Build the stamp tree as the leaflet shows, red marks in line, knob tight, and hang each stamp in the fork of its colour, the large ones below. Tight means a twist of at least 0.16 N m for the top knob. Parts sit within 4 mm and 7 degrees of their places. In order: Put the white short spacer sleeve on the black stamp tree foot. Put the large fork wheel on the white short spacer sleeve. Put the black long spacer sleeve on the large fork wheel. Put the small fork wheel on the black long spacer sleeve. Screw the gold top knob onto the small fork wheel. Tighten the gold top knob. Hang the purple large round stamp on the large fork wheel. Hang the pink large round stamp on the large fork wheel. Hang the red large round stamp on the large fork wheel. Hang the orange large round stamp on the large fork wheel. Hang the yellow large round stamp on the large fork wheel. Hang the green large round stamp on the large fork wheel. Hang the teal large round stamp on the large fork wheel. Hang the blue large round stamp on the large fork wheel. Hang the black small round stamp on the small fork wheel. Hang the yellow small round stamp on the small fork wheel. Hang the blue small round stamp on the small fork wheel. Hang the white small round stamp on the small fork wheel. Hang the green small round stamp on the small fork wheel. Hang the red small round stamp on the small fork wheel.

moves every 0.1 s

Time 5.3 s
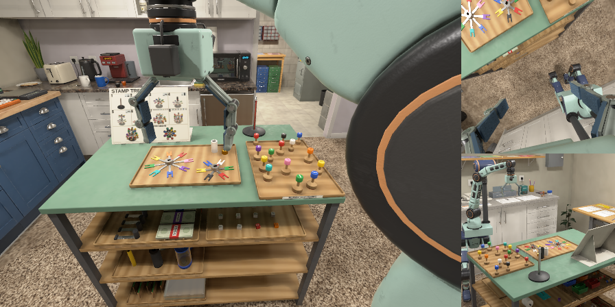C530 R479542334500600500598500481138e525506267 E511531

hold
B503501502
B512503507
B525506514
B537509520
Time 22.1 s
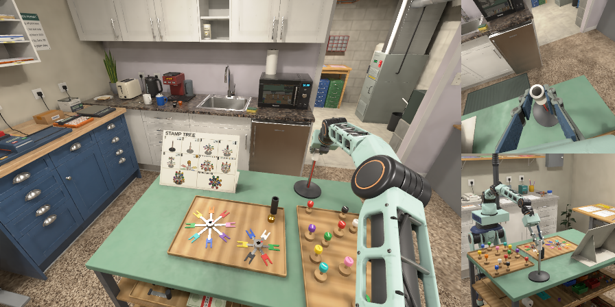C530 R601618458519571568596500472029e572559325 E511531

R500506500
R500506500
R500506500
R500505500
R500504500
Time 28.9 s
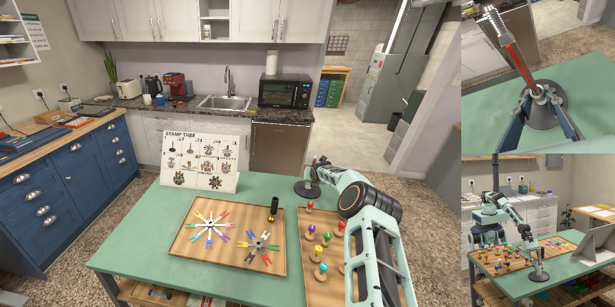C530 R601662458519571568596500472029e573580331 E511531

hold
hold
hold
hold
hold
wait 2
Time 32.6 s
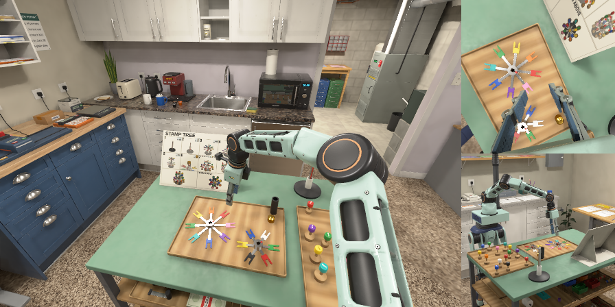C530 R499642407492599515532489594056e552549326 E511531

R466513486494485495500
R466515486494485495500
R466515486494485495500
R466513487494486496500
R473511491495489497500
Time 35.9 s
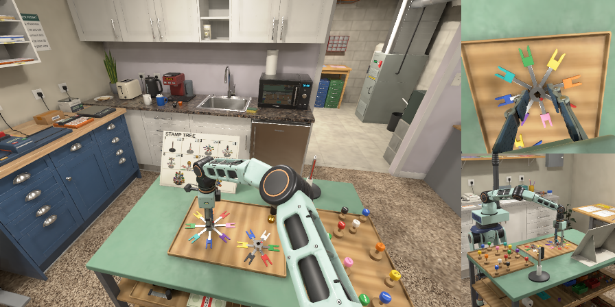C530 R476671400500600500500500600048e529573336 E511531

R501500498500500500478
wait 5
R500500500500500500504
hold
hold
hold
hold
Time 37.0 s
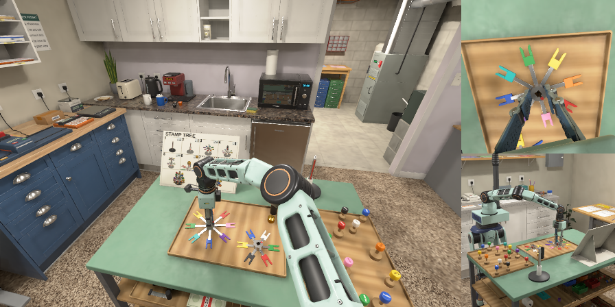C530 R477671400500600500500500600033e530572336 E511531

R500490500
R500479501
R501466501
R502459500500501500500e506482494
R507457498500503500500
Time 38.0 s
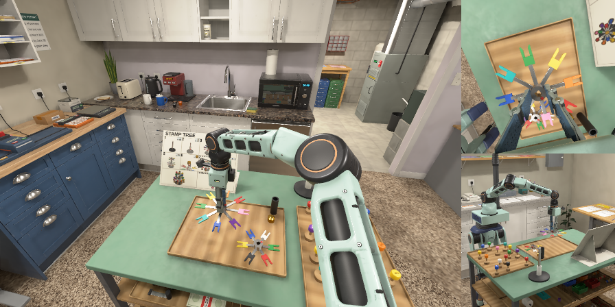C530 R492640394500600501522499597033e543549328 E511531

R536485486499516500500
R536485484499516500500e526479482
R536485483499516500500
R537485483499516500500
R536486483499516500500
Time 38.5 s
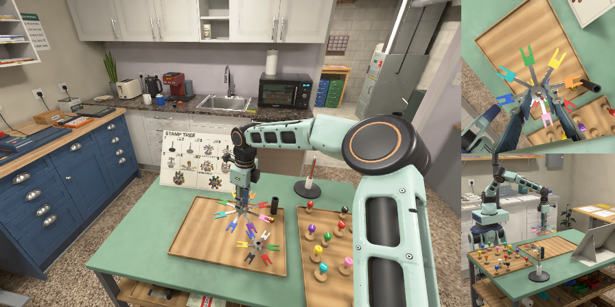C530 R512632386499600501551500586033e556536316 E511531

R537486483499516500500
R537485485499516499500
R536484486499516499500
R535485487500516500500e513485477
R537486486500517500500
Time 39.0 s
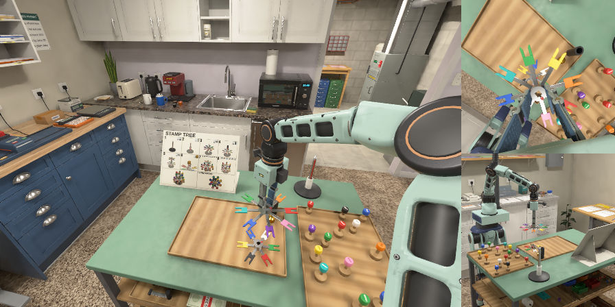C530 R532624377499600501575500566033e564526302 E511531

R537486486499516500500
R536486487499516500500
R536486487500516500500
R537486486500516500500
R537485485499516499500
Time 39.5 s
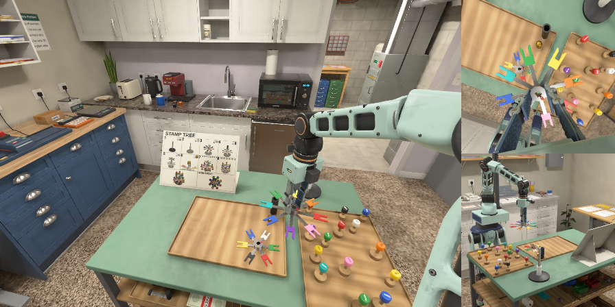C530 R552617370499600501592500540033e567518289 E511531

R536483486499516499500
R535483486499516500500e502492481
R536484485500516500500
R537485485500516500500
R535485487499516500500
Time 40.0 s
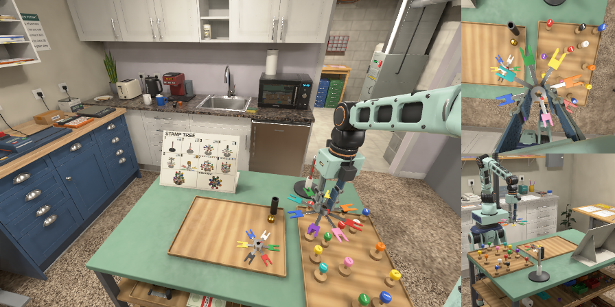C530 R571608362499600501599501511033e567514278 E511531

R528488490499513500500
R519491493500509499500
R509495496500504499500
hold
hold
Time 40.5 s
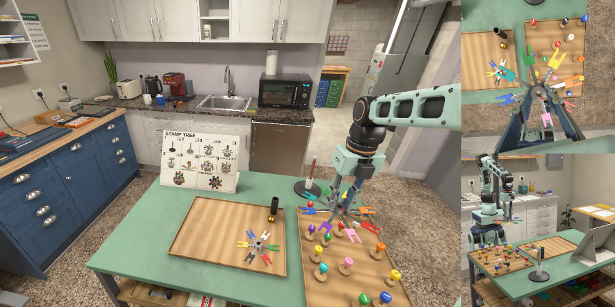C530 R578605359500600501600500500033e567512275 E511531

hold
hold
B500498500
B500495500
B500491500
B499487500
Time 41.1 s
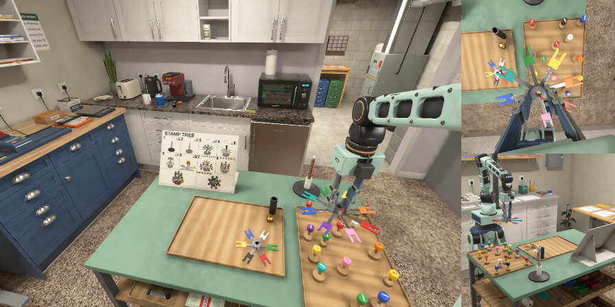C530 R578605359500600500600500500033e567512275 E511531

B499483500
B500480500
B500477500
B499474500
B499472499
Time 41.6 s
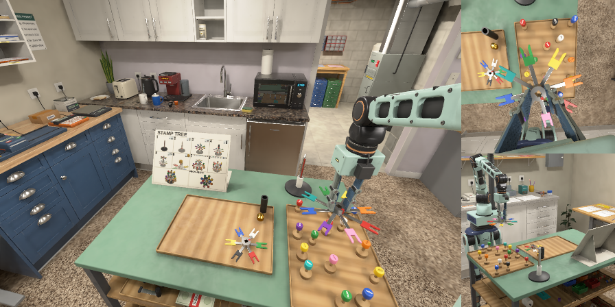C530 R578605359500600500600500500033e568512275 E511531

B499469499
R500500500 B499466500
B499465500
B499464500
B499463500
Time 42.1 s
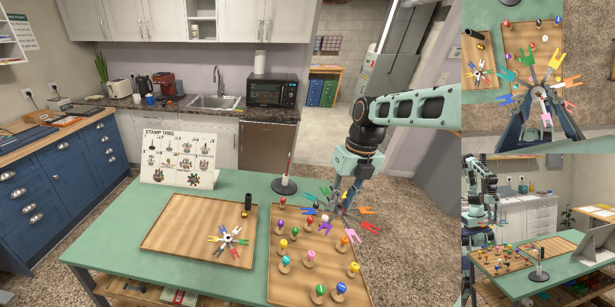C530 R578605359500600500600500500033e567512275 E511531

B499462500
B499462499
B499461499
B499462500
B499463500
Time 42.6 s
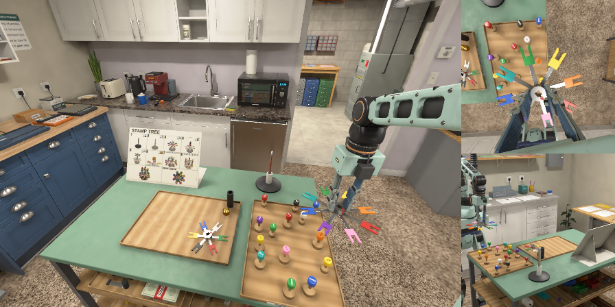C530 R578605359500600500600500500033e567512275 E511531

B499464500
B499466500
B499468500
B499469499
B499472499
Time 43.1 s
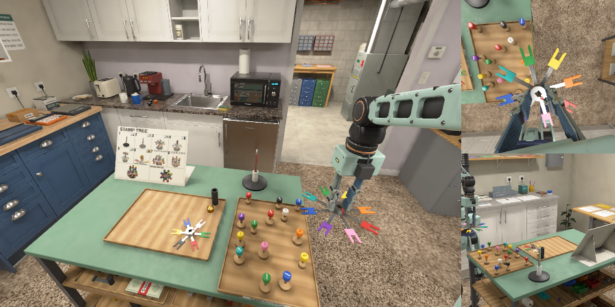C530 R578605359500600500600500500033e567512275 E511531

B499475500
B500478500
B500481500
B500484500
B499488500
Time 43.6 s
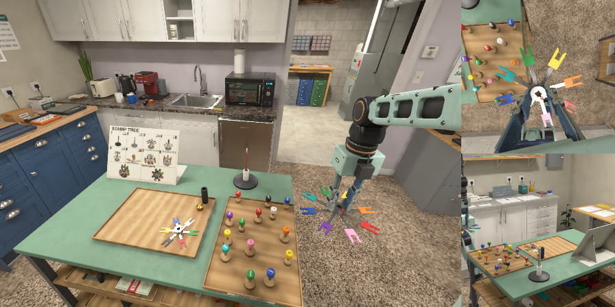C530 R578605359500600500600500500033e567512275 E511531

B499492500
B500495500
hold
B500498504
B500496509
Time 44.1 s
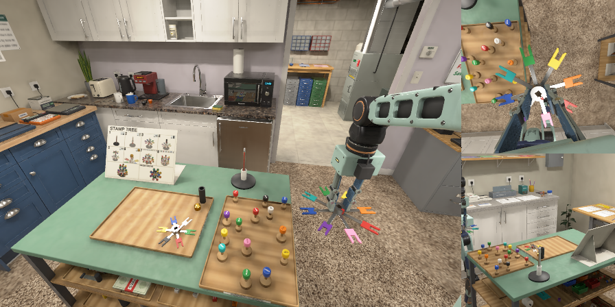C530 R578605359500600500600500500033e567512275 E511531

B500492513
B500490517
B500487523
B501485527
B501482531
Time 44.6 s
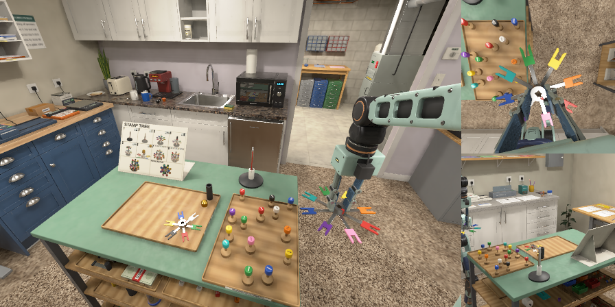C530 R578605359500600500600500500033e567512276 E511531

B501480536
B500478540
B501476543
B501474546
B501471551
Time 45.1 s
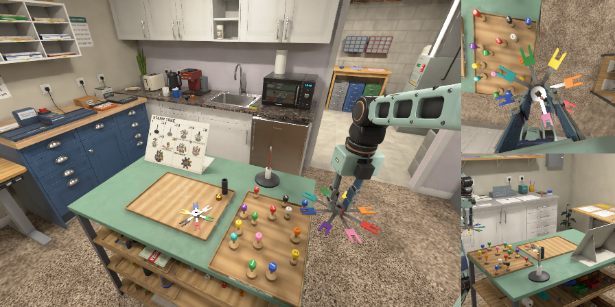C530 R578605359500600500600500500033e567512275 E511531

B501470554
B502469556
B502467560
B502465562
B502464564
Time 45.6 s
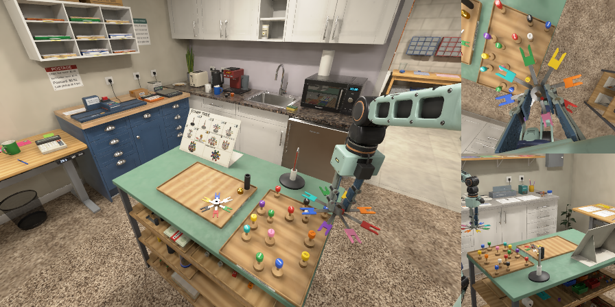C530 R578605359500600500600500500033e567512275 E511531

B502463566
B502462568
B503461570
B503461570
B503460571
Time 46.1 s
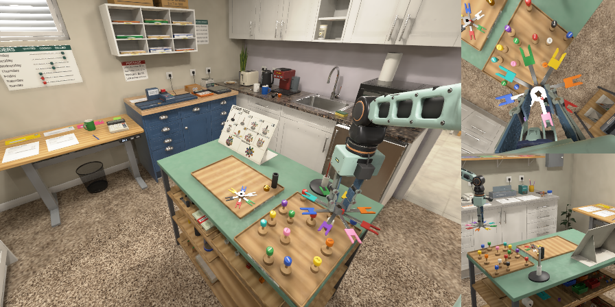C530 R578605359500600500600500500033e567512275 E511531

B502461571
B502461571
B503461571
B503460571
B503460570
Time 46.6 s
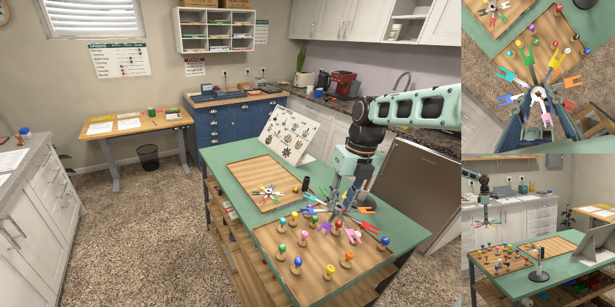C530 R578605359500600500600500500033e567512275 E511531

B502461568
B502462568
B502464565
B502465563
B502466561
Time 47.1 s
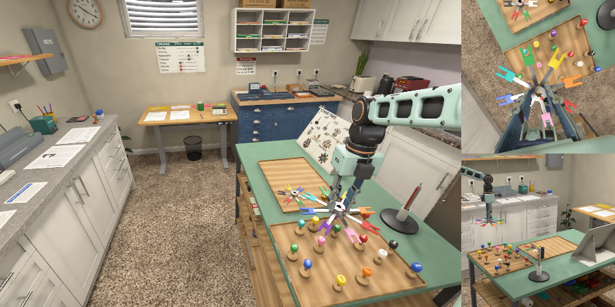C530 R578605359500600500600500500033e567512275 E511531

B502467560
B502469556
B501471553
B501473549
B501474546
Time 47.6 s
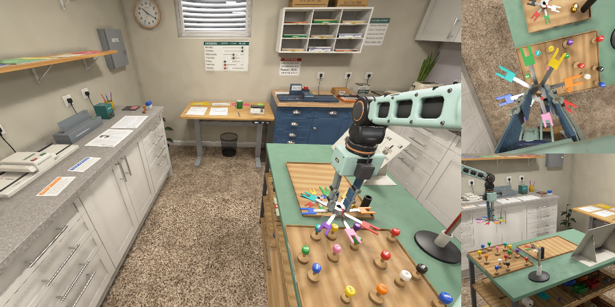C530 R578605359500600500600500500033e567512275 E511531

B501476542
B501479538
B501481534
B500484529
B500486526
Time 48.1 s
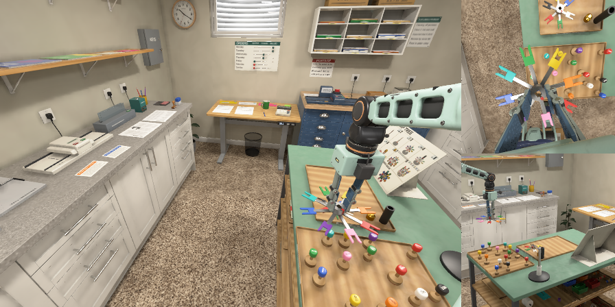C530 R578605359500600500600500500033e567512275 E511531

B500488521
B500490517
B500493512
B500496507
hold
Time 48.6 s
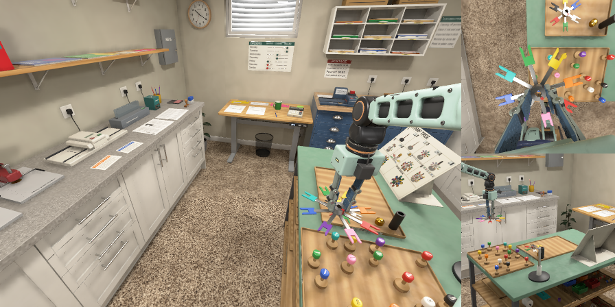C530 R578605359500600500600500500033e567512275 E511531

hold
hold
B500499500
B500496500
B500492499
B500487499
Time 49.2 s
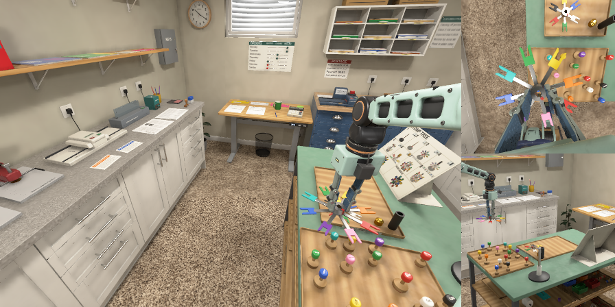C530 R578605359500600500600500500033e567512275 E511531

B500483498
B500480497
B500477497
B499474497
B499471496
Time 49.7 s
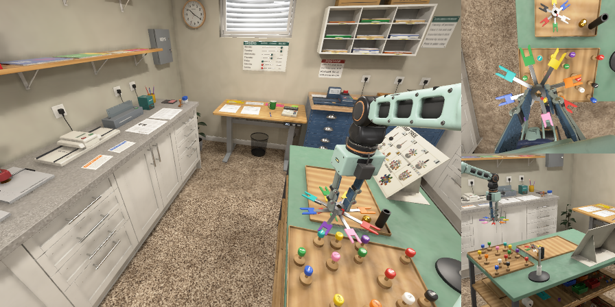C530 R578605359500600500600500500033e567512275 E511531

B500469496
B500466496
B499464495
B499463495
B500463495
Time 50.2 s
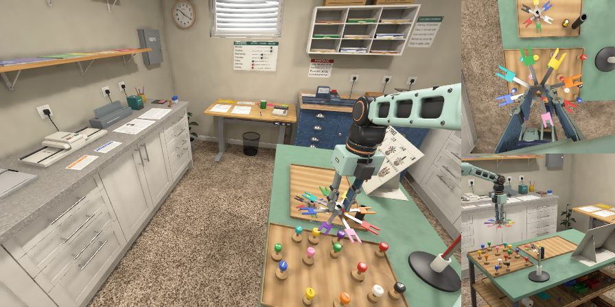C530 R578605359500600500600500500033e567512275 E511531

B500463495
B499462495
B499462495
B500463495
B500464495
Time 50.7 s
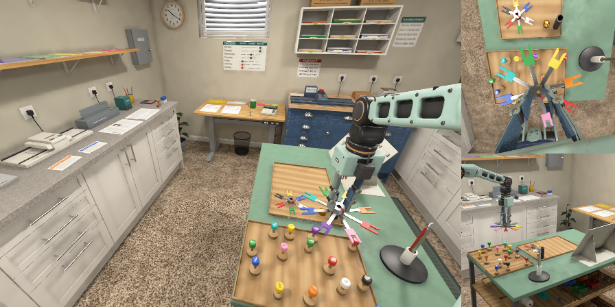C530 R578605359500600501600500500033e569512275 E511531

B500466496
B499468496
B499470496
B500473496
B500476497
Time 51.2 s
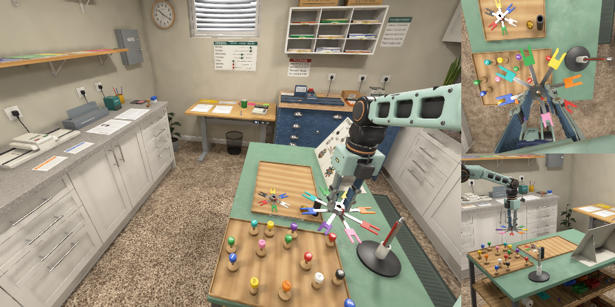C530 R578605359500600501600500500033e568512275 E511531

B500479497
B500483498
B500487498
B500491499
B500495499
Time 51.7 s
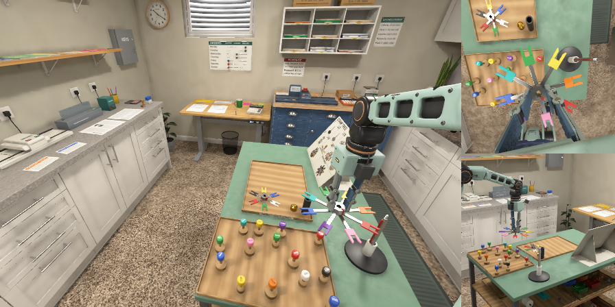C530 R578605359500600500600500500033e567512275 E511531

hold
hold
E499501
E486511
E459530
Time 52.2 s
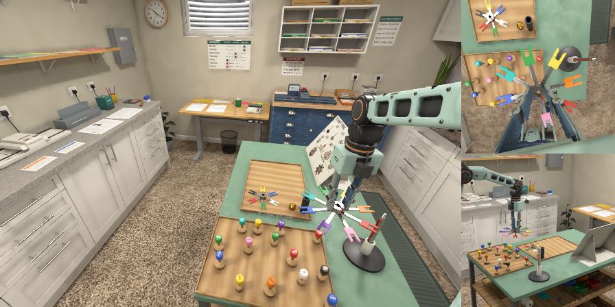C531 R577605360500600500600500501033e566512276 E510532

E429552
E411565
E416563
E441544
hold
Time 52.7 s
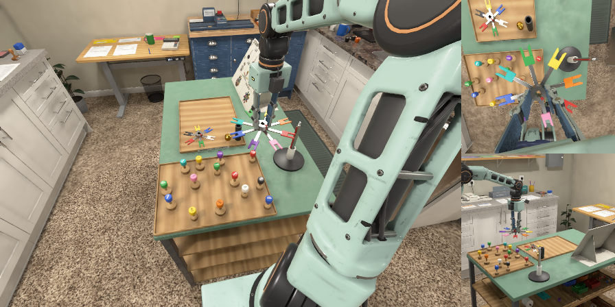C548 R520599384500600500592500539033e543506302 E488548

hold
hold
hold
hold
hold
R503499502500504500500
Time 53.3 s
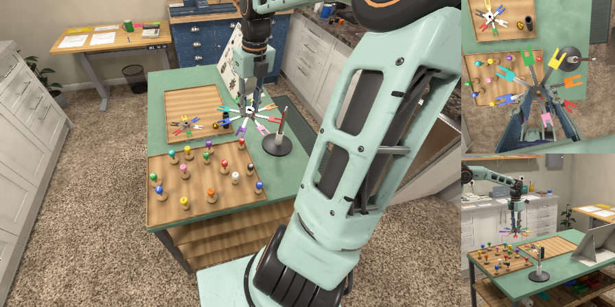C549 R514598385500600500590500543033e540506304 E485550

R506499504500509500500
R509499506500514500500
R511499507500517500500
R511499508500518500500
R512499508500518500500
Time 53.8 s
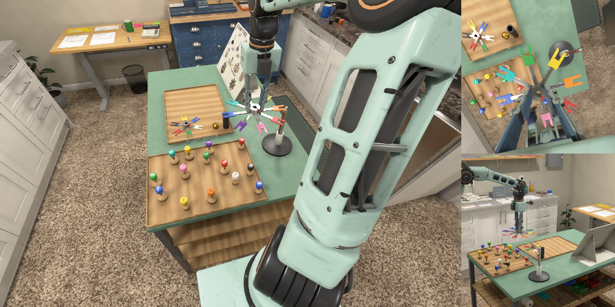C549 R519598389500600500599500515033e540507306 E485550

R512499509500518500500
R513499509501518500500
R513500509501518500500
R512500509500518500500
R512500508500518499500
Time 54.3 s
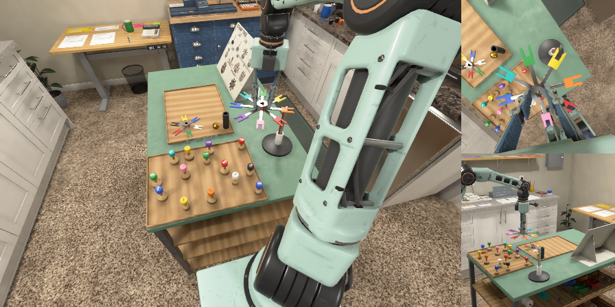C549 R525598393499600500599501484033e540508309 E485550

R512500508500518499500
R511499507500518500500
R511499508500518500500
R512500508500518500500
R511500508501518500500
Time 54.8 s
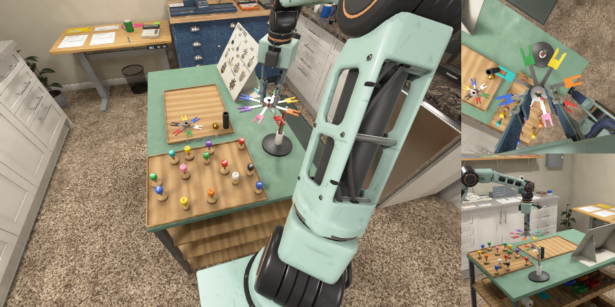C549 R532598398500600500586500448033e541510312 E485550

R511500507501518500500e504504505
R511499508500518500500
R513499509500518500500
R513499509500518500500
R512500508500518500500
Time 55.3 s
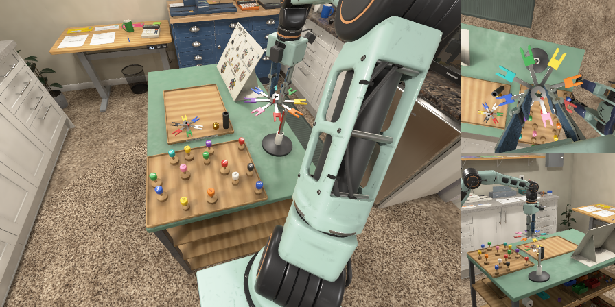C549 R539598403500600500563500422033e542513316 E485550

R512500508500518499500
R512499508501518499500
R512499508501518500500
R512499508500518500500
R511500509500518500500
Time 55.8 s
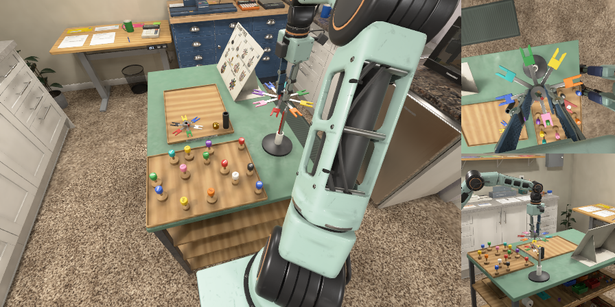C549 R545598407501600500533500405033e542515320 E485550

R512500509500518500500
R513500508500519500500
R513500508500519500500
R511500508501517499500
R508500506501513499500
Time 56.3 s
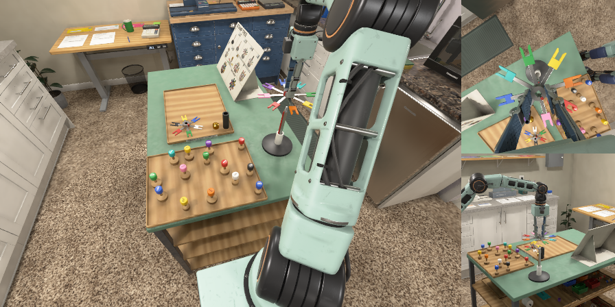C549 R551598412501600500500500400033e543519324 E485550

R506499504500509500500
R503499502500505500500
hold
hold
R500504499
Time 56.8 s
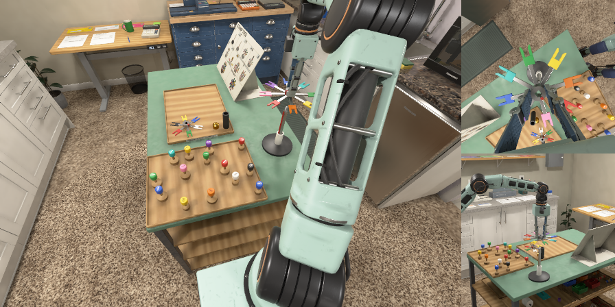C549 R553598412501600500493500400033e543520325 E485550

R501509499
R501514499
R501517499e506503502
R501519498
R500517498500500501500
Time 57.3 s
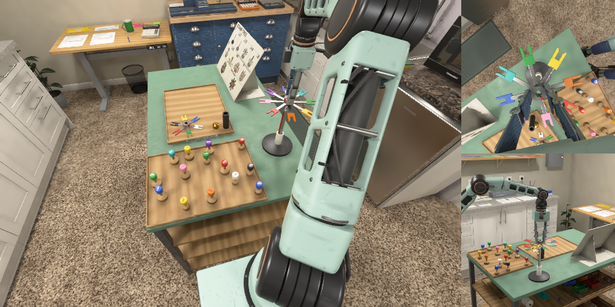C549 R553606412501600500493500400033e544521326 E485550

R499512499
R500507500
R500504500
hold
hold
hold
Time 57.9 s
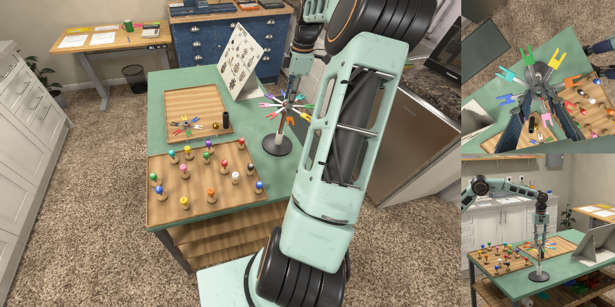C549 R553610412500600500493500400033e545521326 E485550

R500500500
R500502500
R500503500
R500503500
R499503500
